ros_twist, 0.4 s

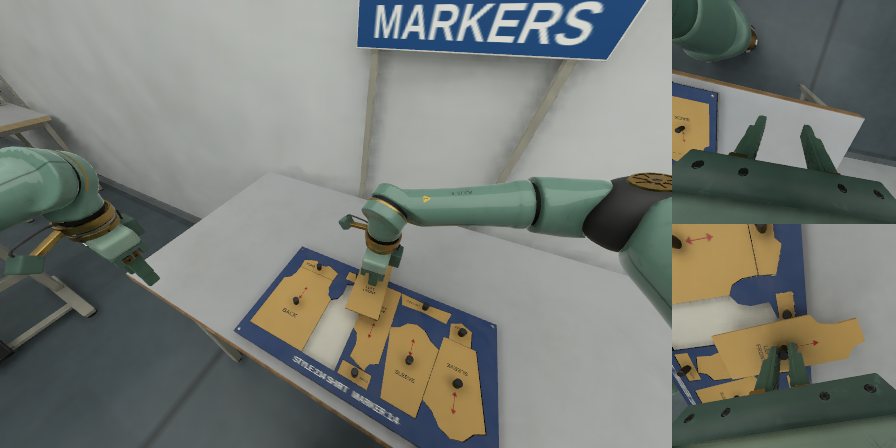R 475 -87 68, 0 0 -100, 93 -37 0, 13. L 423 381 157, 0 0 -100, 44 90 0, 49. Base. Camera 172 1 523, 73 1 -68, 1 -100 0

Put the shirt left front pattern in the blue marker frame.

right_twist: {linear: {x: -0.114, y: 0.119, z: 0.000}, angular: {x: -0.01, y: 0.01, z: -0.12}}
right_gripper: {position: 0.000}
left_twist: {linear: {x: 0.000, y: 0.000, z: 0.000}, angular: {x: 0.00, y: 0.00, z: 0.00}}
left_gripper: {position: 0.049}
cmd_vel: {linear: {x: 0.000, y: 0.000}, angular: {z: 0.000}}
